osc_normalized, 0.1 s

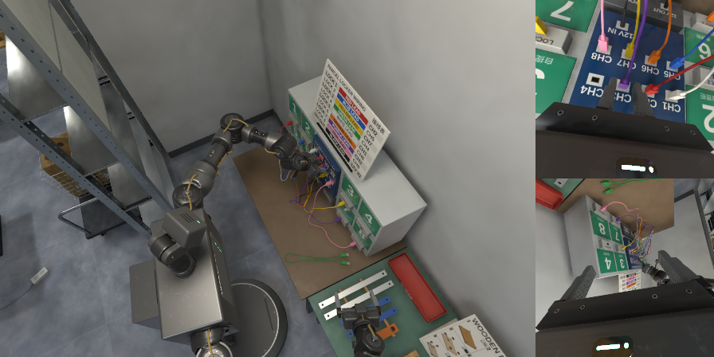R 541 -171 399, 18 80 -57, -98 22 0, 110. L 628 403 328, 67 11 -73, -17 98 -1, 28. Base. Camera 308 -339 1643, 5 50 -86, 96 -26 -10

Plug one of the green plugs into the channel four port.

[0.000, 0.000, 0.000, 0.000, 0.000, 0.000, -1.00, -0.008, -0.001, 0.008, 0.000, 0.000, 0.000, 0.49, 0.000, 0.000, 0.000]
